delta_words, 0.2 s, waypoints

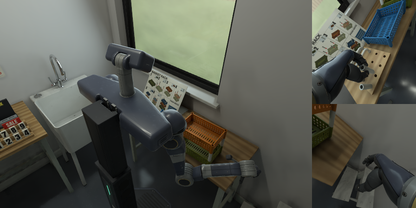R 465 1005 621, 0 100 0, 72 0 70, 76, tips 15 1 125, 24 92 126, 6 92 125, -10 40 66, -21 39 59. L -197 1013 1272, 0 100 0, -99 0 -17, 11, tips 16 -35 124, 24 -61 125, 5 -60 125, -10 -41 58, -21 -40 53. Base. Camera 1138, -2 62 79, 100 3 0

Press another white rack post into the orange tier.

R right 0 close 1t500500500i500500500m500500500r500500501l500500501 L right 33 up 16 near 22 cw 1 close 11t501483494i499508497m500509496r500500500l500500499 B500500500
